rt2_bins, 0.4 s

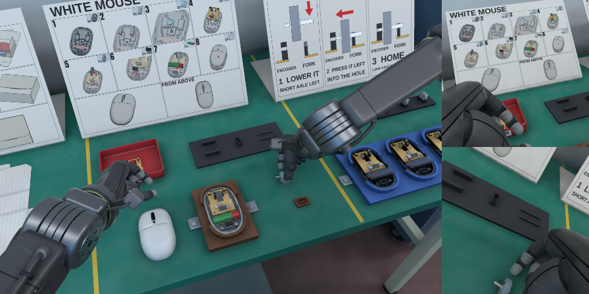R 464 -73 26, -10 23 -97, 90 -40 -19, 19, tips 13 17 104, 13 62 105, 5 36 62, -9 34 55, -18 33 50. L 498 194 112, 7 -59 -80, -99 9 -15, 5, tips 13 -27 104, 13 -53 106, 5 -36 63, -8 -33 55, -18 -32 50. Camera 123 236 596, 60 -30 -74, -47 -88 -3

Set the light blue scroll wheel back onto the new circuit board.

0 128 128 124 128 128 128 193 128 128 128 128 128 128 128 128 128 128 128 128 128 128 128 128 128 128 128 128 128 236 128 128 128 128 128 128 128 128 128 128 128 128 128 128 128
